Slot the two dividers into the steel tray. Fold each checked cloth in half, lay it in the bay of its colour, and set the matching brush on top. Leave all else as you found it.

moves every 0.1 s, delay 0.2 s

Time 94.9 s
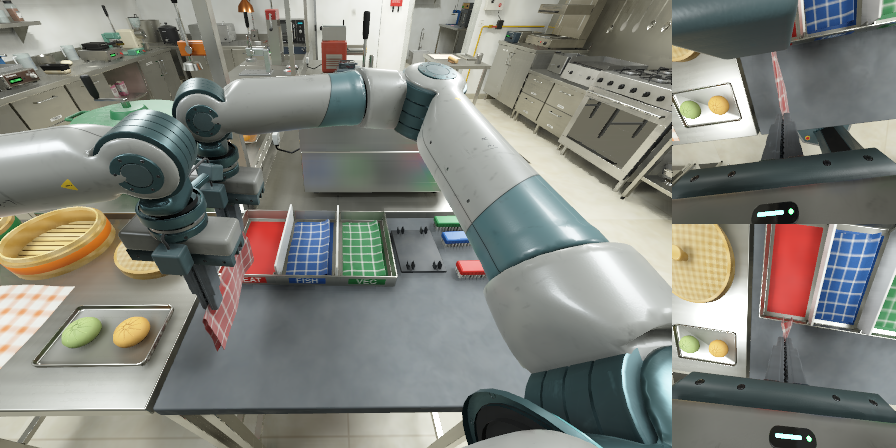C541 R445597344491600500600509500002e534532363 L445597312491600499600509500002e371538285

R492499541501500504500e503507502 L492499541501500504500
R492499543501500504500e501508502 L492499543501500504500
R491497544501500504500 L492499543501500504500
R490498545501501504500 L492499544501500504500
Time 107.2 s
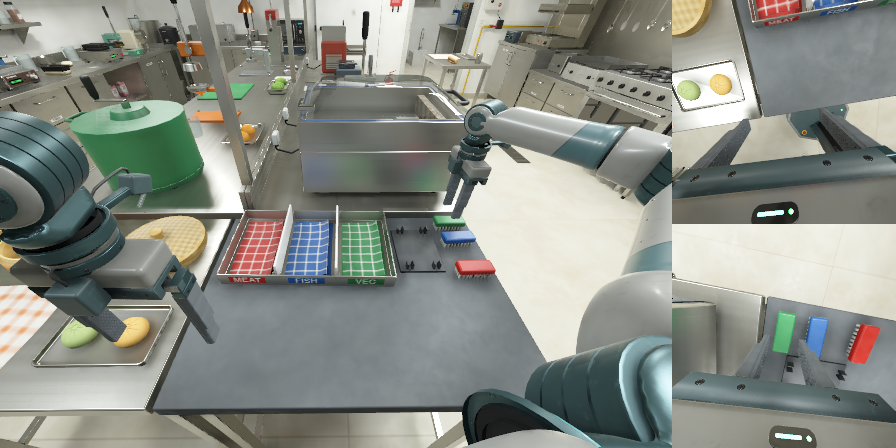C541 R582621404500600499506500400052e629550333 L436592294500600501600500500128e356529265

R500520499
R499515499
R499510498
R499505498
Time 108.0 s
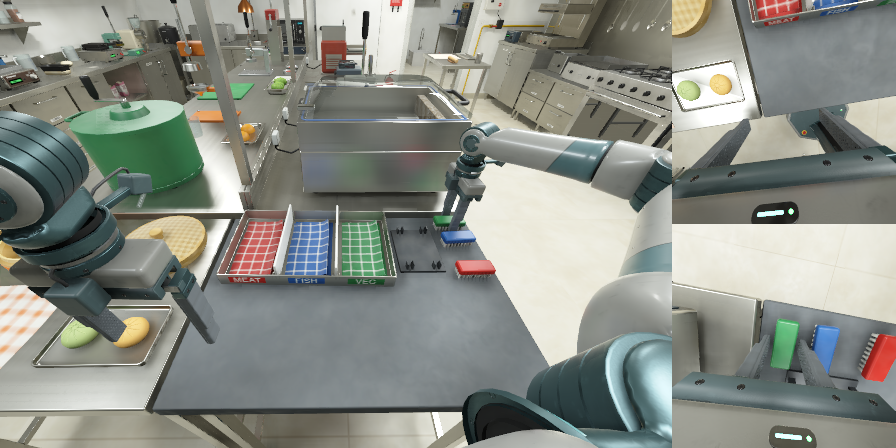C541 R583632404500600500506500400052e629553333 L436592294500600501600500500128e356529265

R499498498500501500460
R499498498500501500460
R500498499500500500460
R500499499501500500490
R500499499501500500490
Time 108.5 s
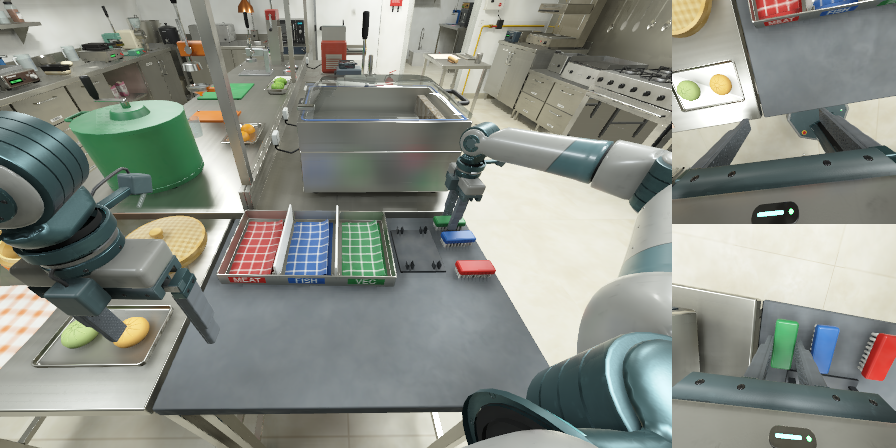C541 R583632404500600500505500400037e629553333 L436592294500600501600500500128e356529265

R500498498500500500490
hold
R499498499
hold
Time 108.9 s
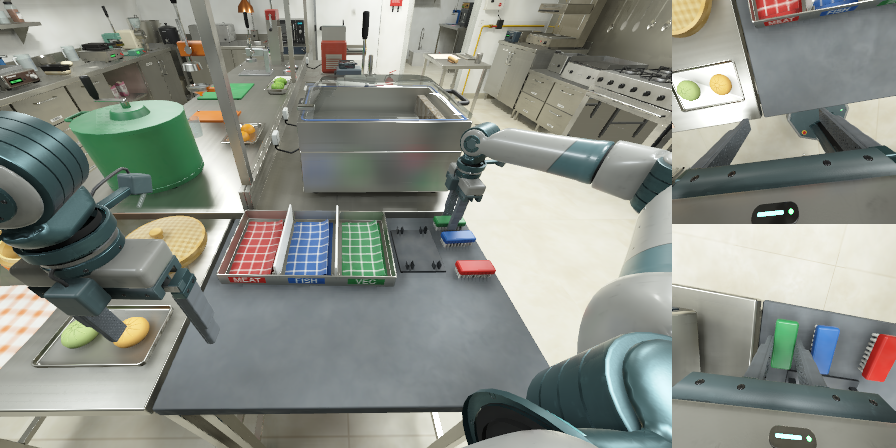C541 R583632404500600500505500400037e629553333 L436592294500600501600500500128e356529265

hold
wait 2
R500497498
R500495498
R500491499
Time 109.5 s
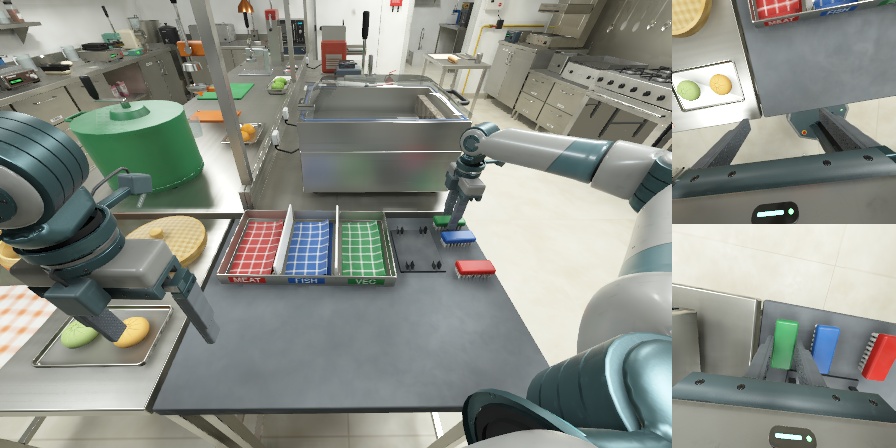C541 R583632404500600500505500400037e629553333 L436592294500600501600500500128e356529265

R500487499
R500482499
R499478499
R498475499500503500500
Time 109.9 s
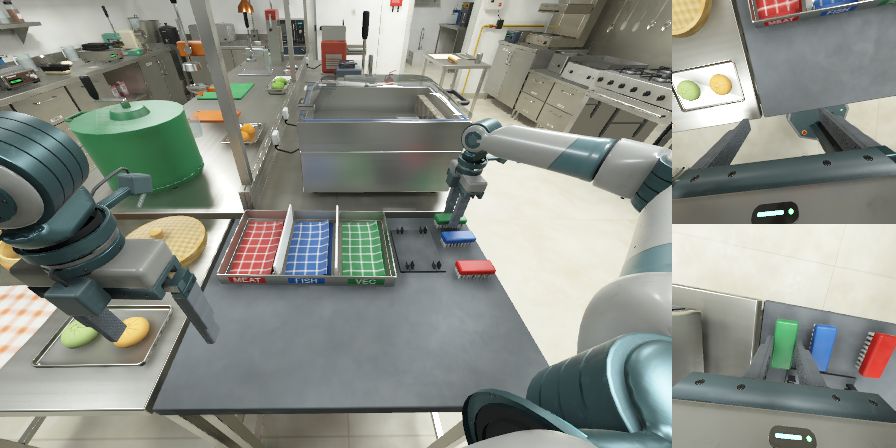C541 R583630404500600500505500400037e629553333 L436592294500600501600500500128e356529265

R495473497500507500500
R489473495500513500500
R483474493500518500500
R475481490500522500500
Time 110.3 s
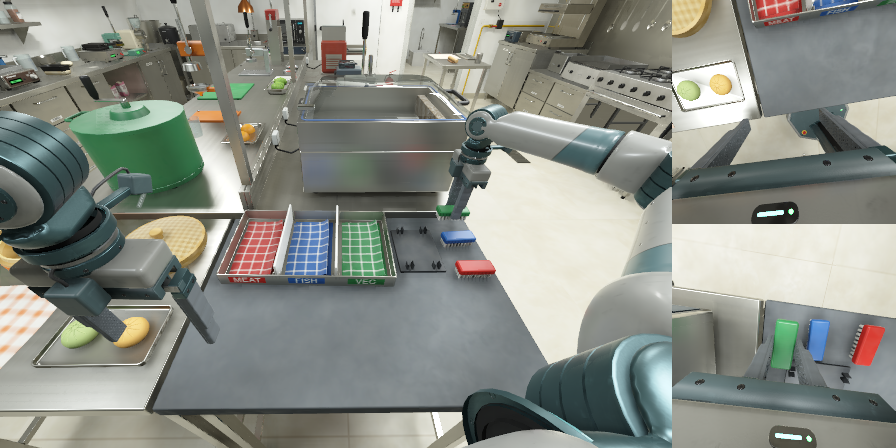C541 R582620404500600500497500400037e629551332 L436592294500600501600500500128e356529265

R468488488500523500500
R463494486500523500500
R460497485500522500500
R458498484500522500500
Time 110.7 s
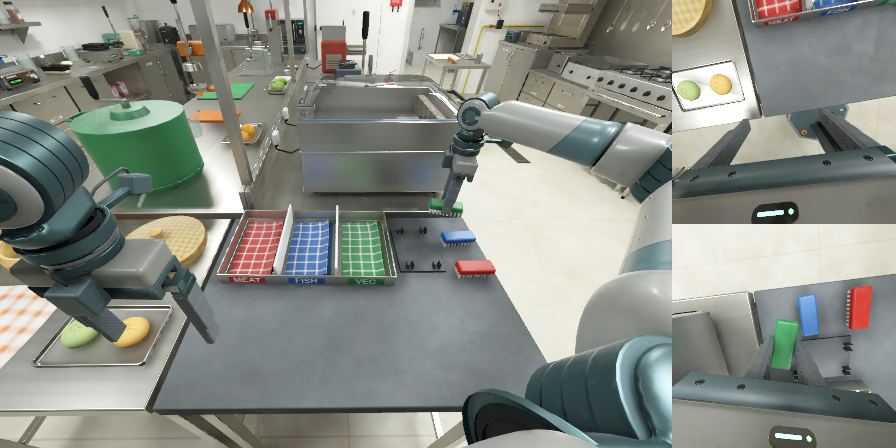C541 R573615401500600500473500404037e628550334 L436592294500600501600500500128e356529265

R457498484499522500500e483494516
R457499484499523500500e481493517
R456499485500523500500
R456499485500523501500
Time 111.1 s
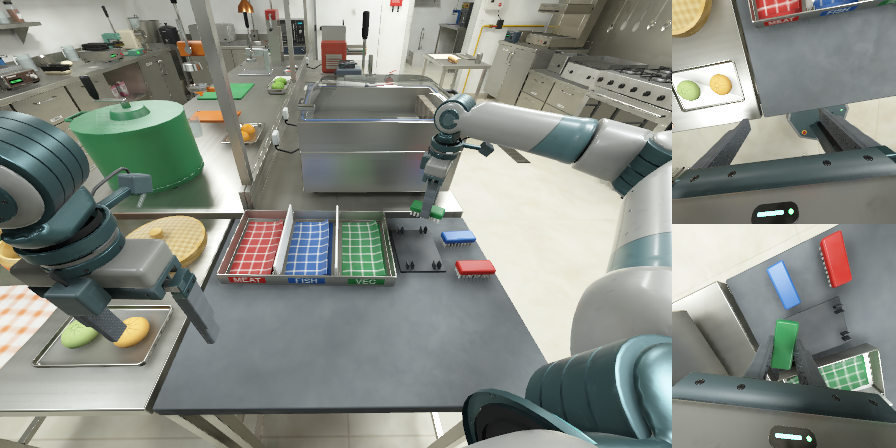C541 R558615395501600500448500415037e623549338 L436592294500600501600500500128e356529265

R457499484500523501500
R458498484500523501500
R458497485500522500500
R458497486500522500500e474493518
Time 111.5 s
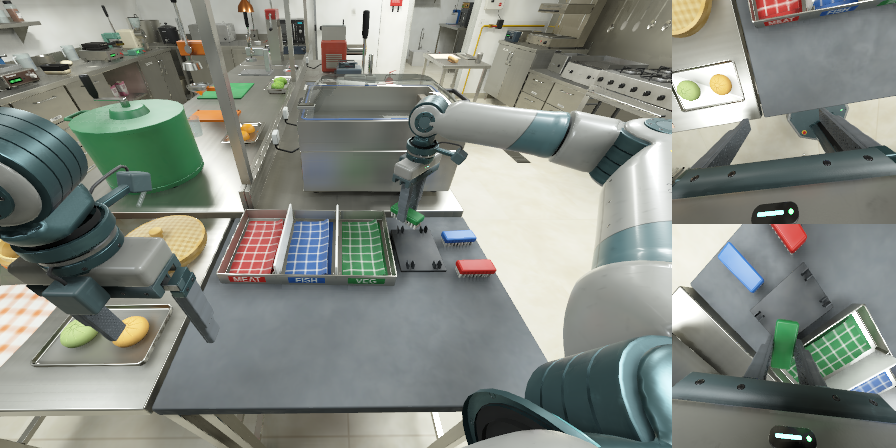C541 R543614390500600500425500433037e616546344 L436592294500600501600500500128e356529265

R459499486500523500500
R461499486500523501500
R462500486500523501500
R466504487500522501500
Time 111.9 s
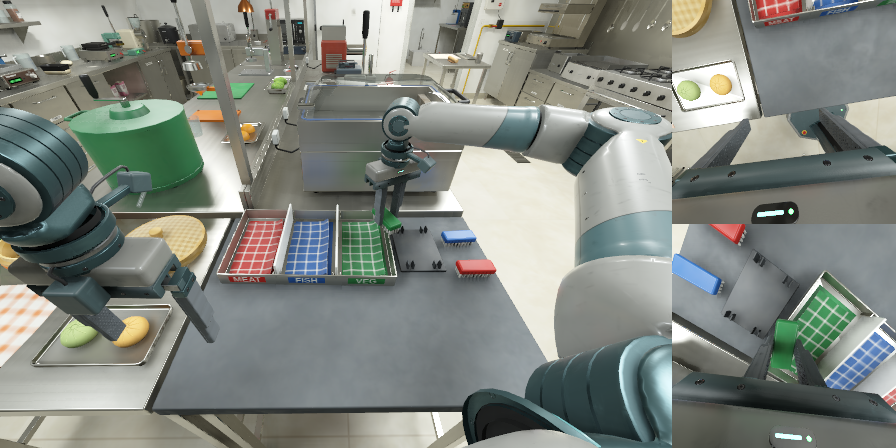C541 R528614385501600500410501457037e607544350 L436592294500600501600500500128e356529265

R470510489500522500500
R479517492500522500500
R487521495500521500500e487506507
R493522497500514501500
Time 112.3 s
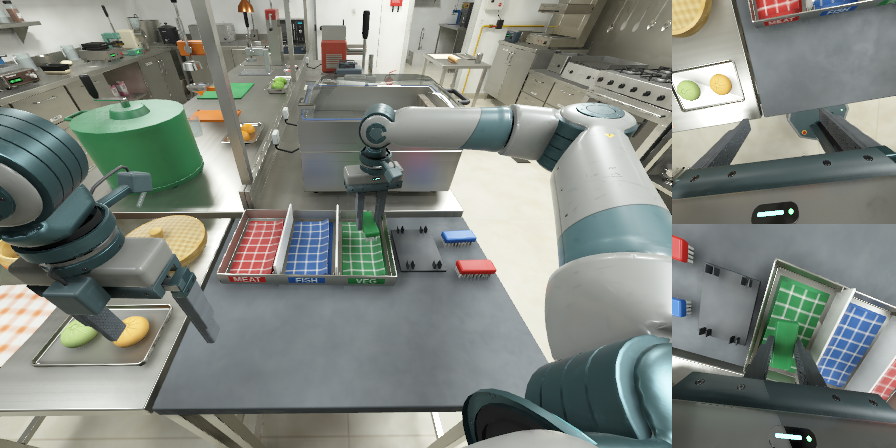C541 R516617381501600500401500484037e598544355 L436592294500600501600500500128e357529265

R497521498
R500518498
R501515499
R500510499
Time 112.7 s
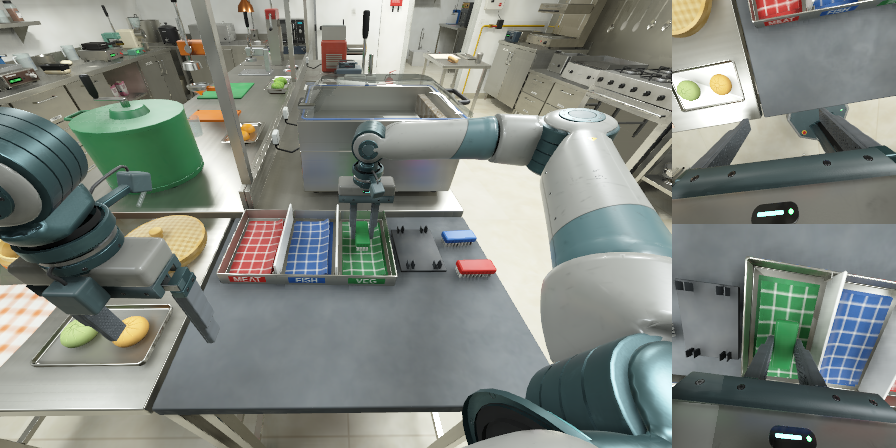C541 R514625380500600500400500500037e595547357 L436592294500600501600500500128e357529265

R500506499
R499503499
R499503499
hold
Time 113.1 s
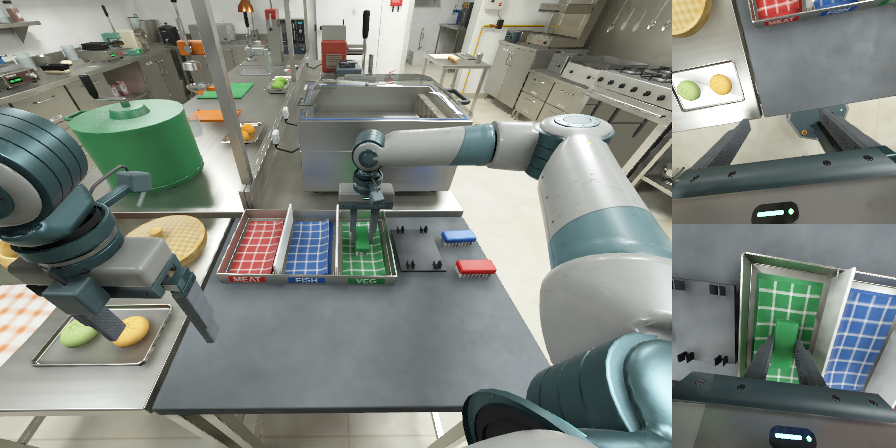C541 R514629380500600500400500500037e595549357 L436592294500600501600500500128e357529265

hold
hold
R500499499500500500515
hold
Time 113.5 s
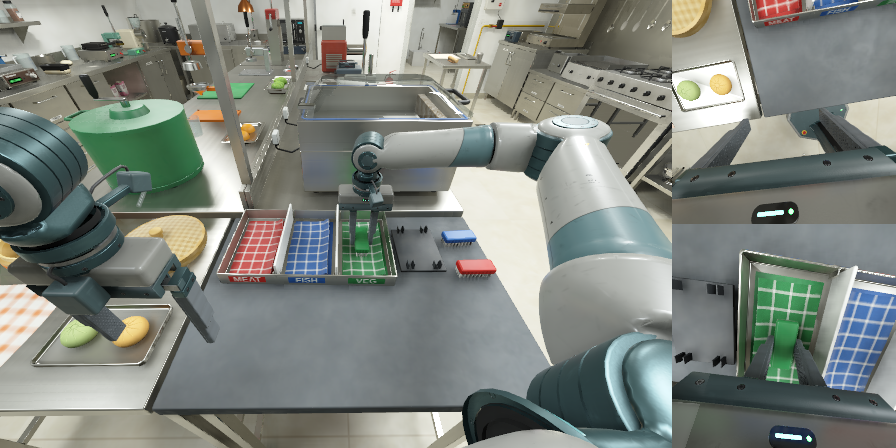C541 R514630380500600500400500500037e595550357 L436592294500600501600500500128e357529265

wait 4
R499498499
R499495499
R499491499
R500488499
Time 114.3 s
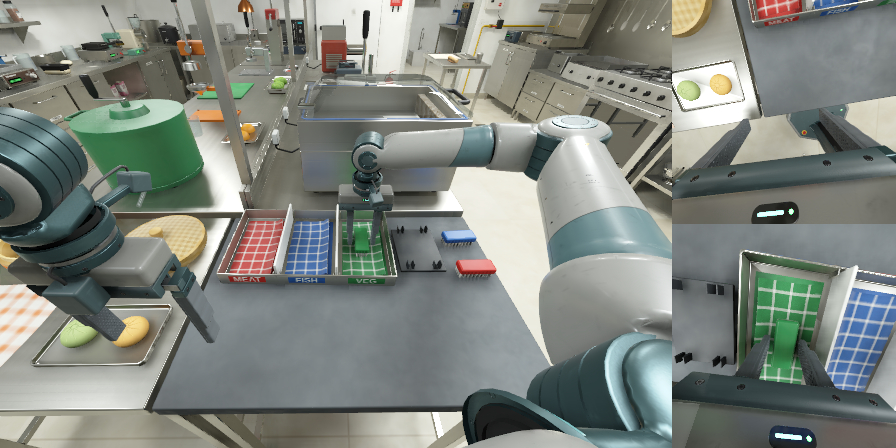C541 R514630380500600500400500500052e595550357 L436592294500600501600500500128e357529265

R501484499
R501481499
R500477498500499500500
R500475498500496500500
